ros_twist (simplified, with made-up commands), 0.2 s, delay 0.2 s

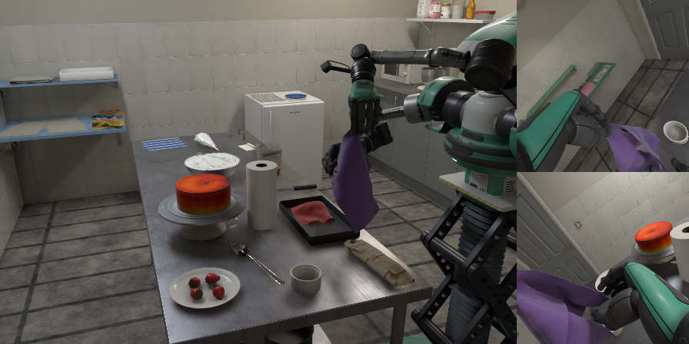R 507 -40 1161, 55 75 -37, 81 -59 0, 30, tips 15 25 124, 21 69 125, 4 70 125, -12 70 122, -27 72 110. L 502 36 1288, 8 15 -99, -44 -88 -17, 0, tips 16 -40 125, 21 -52 126, 4 -46 125, -13 -47 121, -28 -49 109. Base. Camera 1100 1073 1594, -28 -90 -34, -95 30 -1

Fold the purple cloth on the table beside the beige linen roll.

right_twist: {linear: {x: 0.005, y: 0.004, z: -0.003}, angular: {x: 0.00, y: 0.00, z: 0.00}}
right_gripper: {position: 0.030}
right_thumb: {thumb_x: 0.000, thumb_y: 0.000, thumb_z: 0.000}
right_index: {index_x: 0.000, index_y: 0.000, index_z: 0.000}
right_middle: {middle_x: 0.000, middle_y: 0.000, middle_z: 0.000}
right_ring: {ring_x: 0.000, ring_y: 0.000, ring_z: 0.000}
right_little: {little_x: 0.000, little_y: 0.000, little_z: 0.000}
left_twist: {linear: {x: 0.000, y: 0.000, z: 0.000}, angular: {x: 0.00, y: 0.00, z: 0.00}}
left_gripper: {position: 0.000}
left_thumb: {thumb_x: 0.000, thumb_y: 0.000, thumb_z: 0.000}
left_index: {index_x: 0.000, index_y: 0.000, index_z: 0.000}
left_middle: {middle_x: 0.000, middle_y: 0.000, middle_z: 0.000}
left_ring: {ring_x: 0.000, ring_y: 0.000, ring_z: 0.000}
left_little: {little_x: 0.000, little_y: 0.000, little_z: 0.000}
cmd_vel: {linear: {x: 0.000, y: 0.000}, angular: {z: 0.00}}
